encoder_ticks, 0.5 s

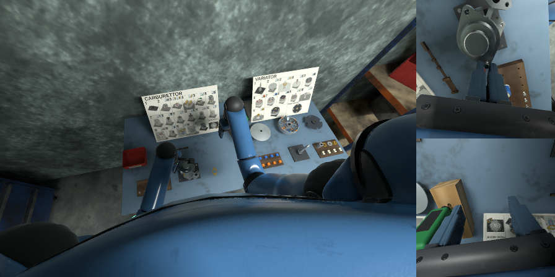R joints -3 8 103 0 -112 -9, 478 -195 194, 0 0 -100, -20 98 0, 70. L joints -23 -8 111 0 -100 84, 367 94 134, 3 -1 -100, -87 49 -4, 8. Torso joints 844. Base. Camera 92 -12 930, 45 -9 -89, -20 -98 0
2015,2145,3222,2049,777,1947,70,1786,1955,3308,2048,906,3001,8,844,0,0,2048

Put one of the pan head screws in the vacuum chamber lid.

2014,2145,3222,2049,777,1947,70,1787,1951,3307,2048,915,3000,0,844,0,0,2048
